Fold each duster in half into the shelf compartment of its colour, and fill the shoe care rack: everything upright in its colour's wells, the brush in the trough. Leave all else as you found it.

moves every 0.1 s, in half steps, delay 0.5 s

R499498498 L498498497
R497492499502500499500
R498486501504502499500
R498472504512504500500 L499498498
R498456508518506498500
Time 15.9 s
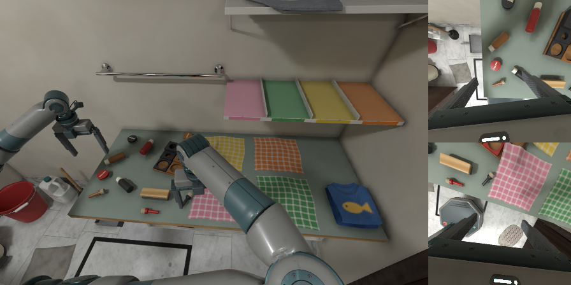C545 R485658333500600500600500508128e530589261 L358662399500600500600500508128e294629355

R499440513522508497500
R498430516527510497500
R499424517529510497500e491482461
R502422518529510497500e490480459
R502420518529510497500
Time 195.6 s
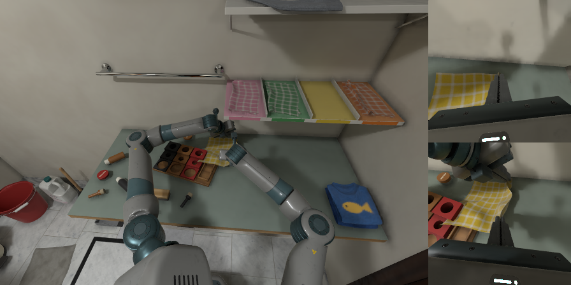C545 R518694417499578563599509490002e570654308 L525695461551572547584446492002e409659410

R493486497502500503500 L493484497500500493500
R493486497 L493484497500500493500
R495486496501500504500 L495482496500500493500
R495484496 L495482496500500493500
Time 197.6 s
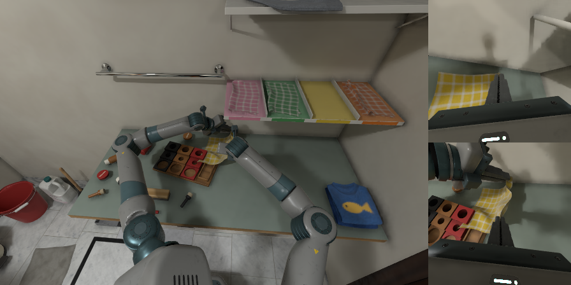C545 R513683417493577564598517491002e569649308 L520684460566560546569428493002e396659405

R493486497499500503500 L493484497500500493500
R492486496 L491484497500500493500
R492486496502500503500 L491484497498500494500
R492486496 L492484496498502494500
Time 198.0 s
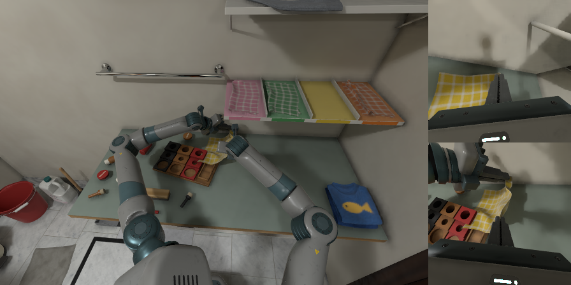C545 R513681417491576564598519491002e569648308 L519681460568557546566425494002e393659403

R492486496 L492484496
R492486496499500503500 L491486497499500496500
R491486497499500503500 L491486497
R491486497 L491488497501500497500
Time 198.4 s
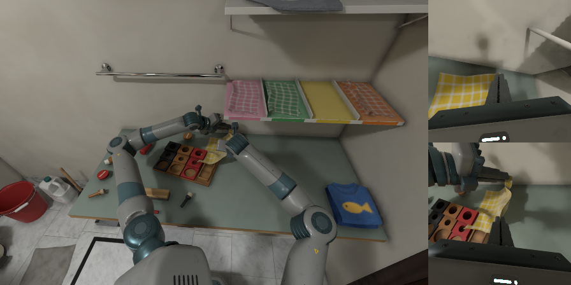C545 R511679417490577564598520491002e569648308 L518679460571554545563423494002e391659402

R489488495501500502500 L491486497501500497500
R489488495 L491486497
R489488495501500502500 L491486497501500497500
R489488495499500503500 L489488495
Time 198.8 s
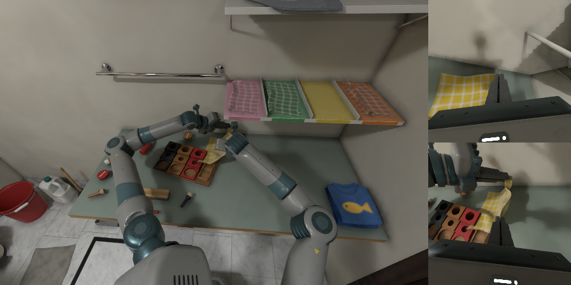C545 R510677416489576564597521491002e568647308 L516677459572553545561421494002e389659401

R489488495 L489488495501500497500
R489488495501500504500 L489486495
R489488495 L489486495
R489488495 L488486496499500498500
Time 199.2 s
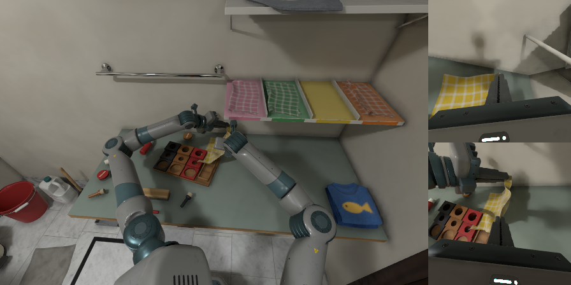C545 R509675416489576564597522491002e567646308 L515675459573552545560420494002e388659400

R489488495501500502500 L488488496
R488488496 L489488498501500497500
R489488498501500502500 L491488497501500497500
R491488497 L489488495
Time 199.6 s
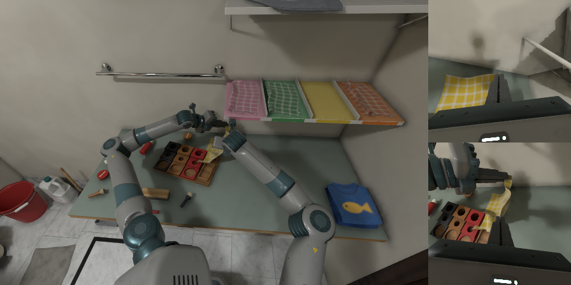C545 R507673416487576564597524491002e567646309 L513674459574551545559420494002e386659399

R491488497 L489488495501500497500
R489488495499500503500 L488486496
R488488496 L488486496
R488488496 L488486496499500498500
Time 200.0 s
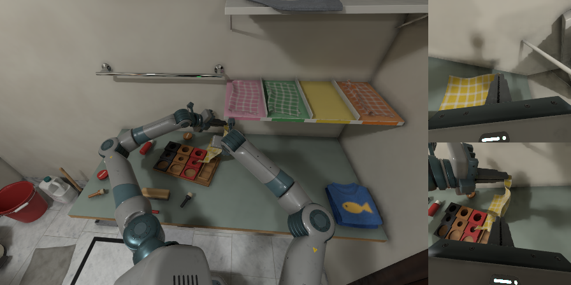C545 R505672415487575564596525491002e566645309 L511672459574550545558419494002e384659398

R488488496501500502500 L489488495
R488488496 L488488496
R488488496501500502500 L489488498501500497500
R488490496501500502500 L487488499
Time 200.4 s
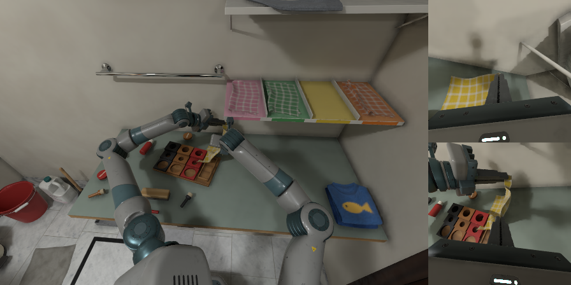C545 R503670415486575564596526491002e565644309 L509670458575549545557418494002e382658397

R489490495 L487488499
R489490495501500502500 L488490496
R489490495 L488490496
R488490496499500503500 L488490496
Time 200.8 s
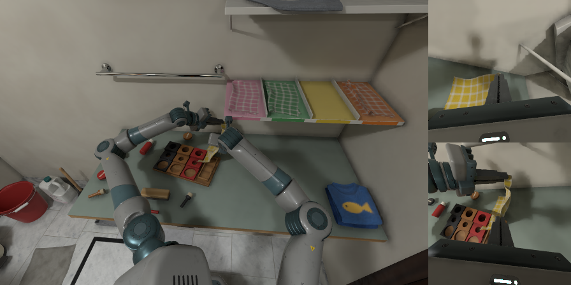C545 R501669415485575564596527491002e564643310 L507669458575549545557418495002e381658396

R488490496 L488490496
R488490496 L488490496
R488492496501500502500 L488492496
R488492496 L486492497
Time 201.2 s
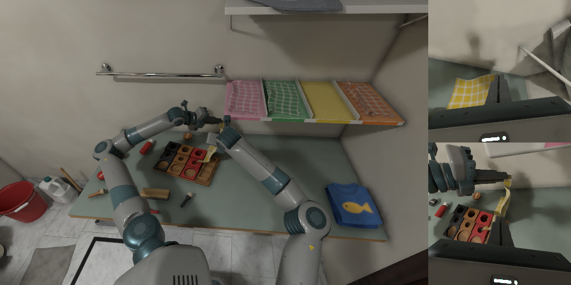C545 R499667415485575565596528491002e563643310 L505668458575548545556417495002e379658395

R488492496 L486492497
R487490494 L486490497
R485490495501500502500 L487490494
R485490495 L487492494
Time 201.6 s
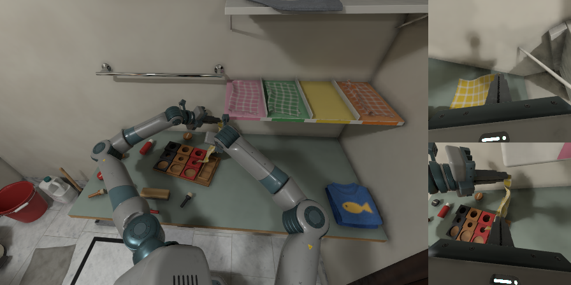C545 R497666415484575564595528491002e562642311 L503666458575548545556417495002e378658394

R488492496 L487492494
R488492496e491488501 L486492497
R488492496e491488501 L486492497
R488490496e489492502 L485492495
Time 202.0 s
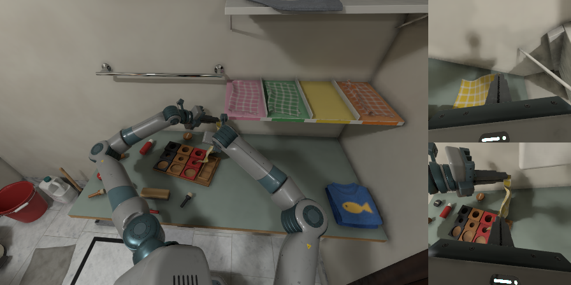C545 R495665414484575565595529491002e561641311 L500665458575548545556417495002e376658393

R487492494499500503500e489496505 L487492494
R487492494e489496505 L487492494
R487492494e493490500 L488492496
R487492494 L487492494
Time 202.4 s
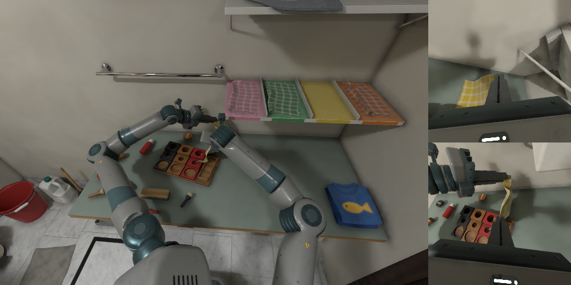C545 R493664414483574565595530491002e560640311 L498665458575548545556417495002e375658392

R485492495 L487492494
R485492495501500502500e489488502 L485492495
R485492495e492482498 L486492497
Re494484499
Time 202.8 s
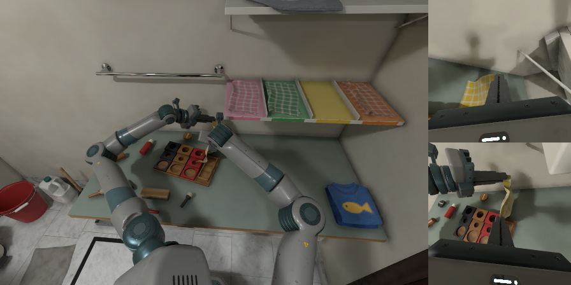C545 R491663414482574565595530491002e558638311 L496664457575548545556417495002e373658390

R495496496
hold
hold
hold
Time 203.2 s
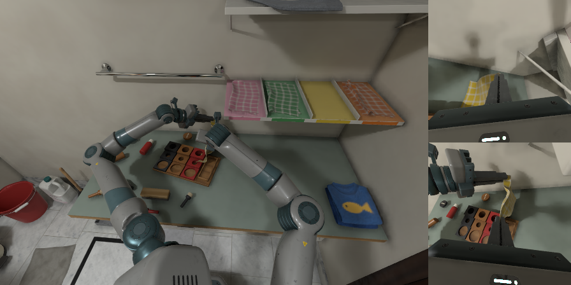C545 R488662414482574565595531491002e557636311 L493663457575548545556417495002e372658389

hold
hold
hold
R499496496 L499494496
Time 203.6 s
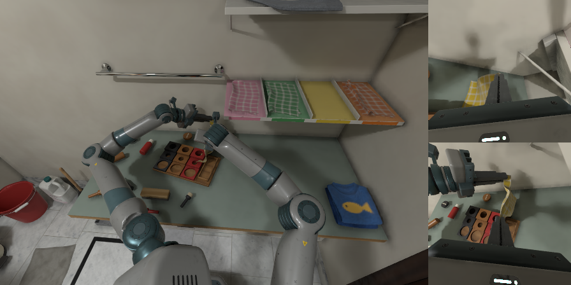C545 R487662413482574565595531491002e557635311 L493663457575548545556417495002e371658389

R499494496 L499492496
R501490497 L499488496
R499486498 L499486496
R499484498 L499484496
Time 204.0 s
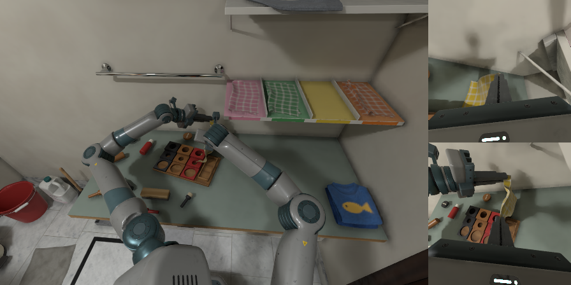C545 R487662413482574565595531491002e557635311 L493663457575548545556417495002e371658389

R499484496e494488499 L499482496
R499484496e493488500 L499482496
R501484494e494488499 L502482496
R501482497e494490499 L502482496
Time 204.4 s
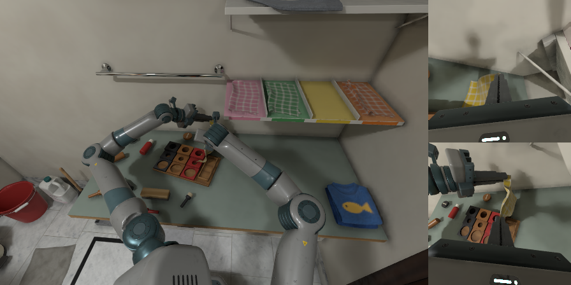C545 R487661413482574565595531491002e557634311 L492662457575548545556417495002e372658389

R501480497e493490500 L499482496499500498500
R499500496e498508504 L499498496500500500500
Re499510503
hold
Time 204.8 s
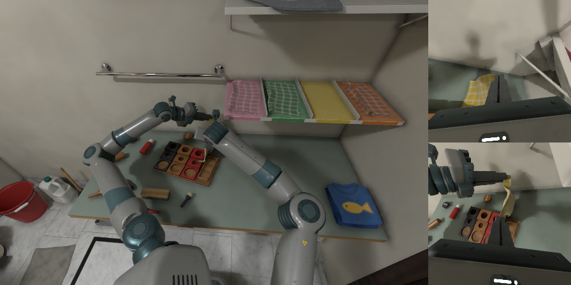C545 R487659413482574565595531491002e556632310 L492659457575548545556417495002e372658389

hold
hold
hold
hold
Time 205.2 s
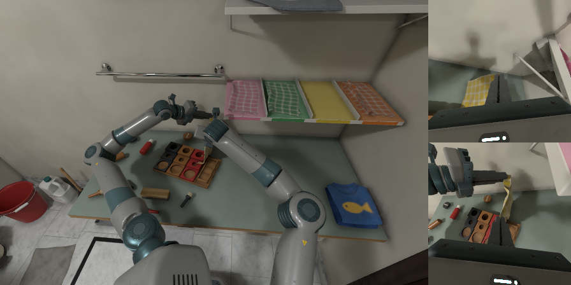C545 R487658414482574565595531491002e556632310 L493658457575548545556417495002e373657390

hold
R501496497
hold
hold
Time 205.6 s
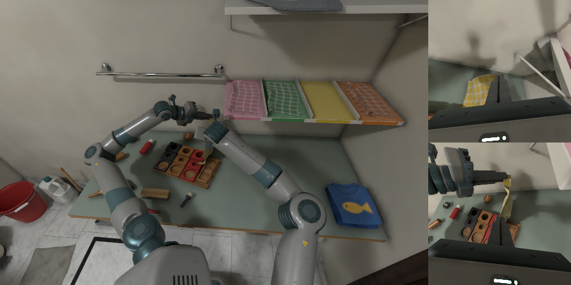C545 R487659413482574565595531491002e557632310 L493659457575548545556417495002e373658390

hold
hold
hold
hold
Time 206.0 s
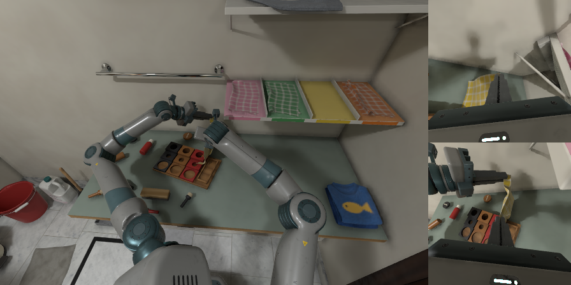C545 R488659413482574565595531491002e557632310 L493659457575548545556417495002e373658390

hold
hold
hold
hold
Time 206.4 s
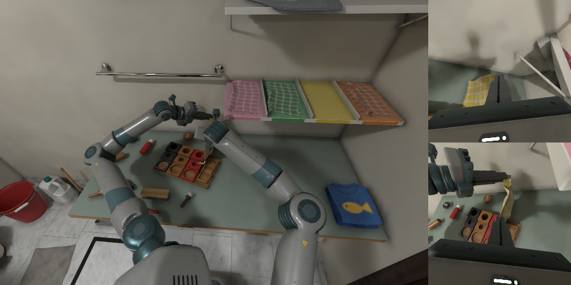C545 R488659414482574565595531491002e556632310 L493659457575548545556417495002e373658390

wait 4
R505502497 L506500498501500497500
R511506498 L513504498
R521514498501500497500 L522512497
R529522497 L531520496
R538528499499498496500 L539526498
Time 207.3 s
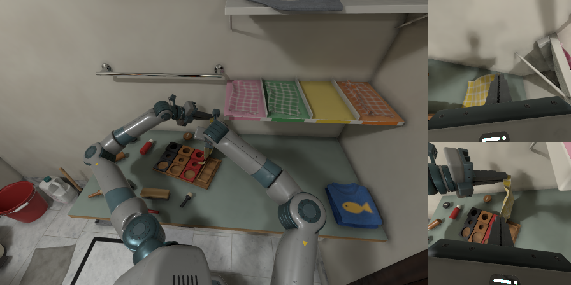C545 R488659414482574565595531491002e556632310 L493659457575548545556417495002e373658390

R543532500 L547530498
R545534499499500496500 L548534500
R544534497499500496500 L547536498
R541536497499500496500 L547536498
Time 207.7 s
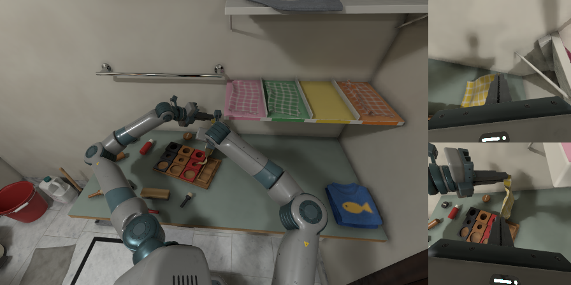C545 R490661414483574565595530491002e559633310 L496661457576547545555417495002e374658391

R540538500498500494500 L547536498499500503500
R543538500500500493500 L547536498502500506500
R543538500499500491500 L547538498501500509500
R540540500499500491500 L544538497501500509500
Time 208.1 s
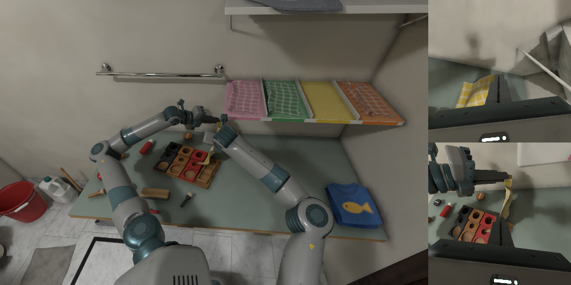C545 R498667414484575565596528491002e564637309 L504667457576548545555417495002e378658394

R538540499499500491500 L539538498501500509500
R532538498499500491500 L533536500502500513500
R528538496499500491500e511510495 L529536497502500518500
R521536496499500491500e506512498 L524534496503500519500
